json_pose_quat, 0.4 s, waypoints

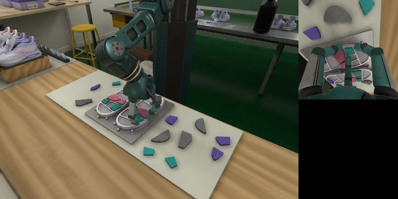R 459 -291 883, 0 0 -100, -10 -100 0, 37, tips 0 -27 153, 23 13 152, -23 13 152. Base. Camera 934 -347 1300, -79 15 -59, 19 98 -1
{"arm": {"position": [0.459, -0.291, 0.883], "rotation": [0.001, -0.999, 0.049, -0.002], "gripper": 0.037, "thumb": [0.000, -0.027, 0.153], "index": [0.023, 0.013, 0.152], "middle": [-0.023, 0.013, 0.152]}, "base": [0.000, 0.000, 0.000]}

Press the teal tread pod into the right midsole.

{"arm": {"position": [0.455, -0.317, 0.892], "rotation": [-0.044, -0.998, 0.049, 0.000], "index": [0.024, 0.013, 0.152]}}
